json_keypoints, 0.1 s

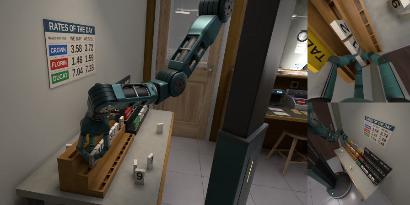R 208 462 115, 11 8 -99, -90 43 -7, 12, tips 0 -13 151, 15 9 153, -11 6 151. Base. Camera -323 753 503, 64 -70 -31, -72 -69 7
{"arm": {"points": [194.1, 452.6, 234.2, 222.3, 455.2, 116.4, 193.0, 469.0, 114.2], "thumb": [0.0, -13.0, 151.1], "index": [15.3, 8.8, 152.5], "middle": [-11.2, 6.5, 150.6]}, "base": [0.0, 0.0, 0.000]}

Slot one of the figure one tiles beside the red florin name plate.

{"arm": {"points": [194.0, 452.7, 245.6, 216.7, 458.1, 127.4, 198.6, 466.6, 126.0], "thumb": [0.0, -6.9, 148.2], "index": [3.0, 1.4, 146.0], "middle": [-3.5, 1.8, 146.2]}}
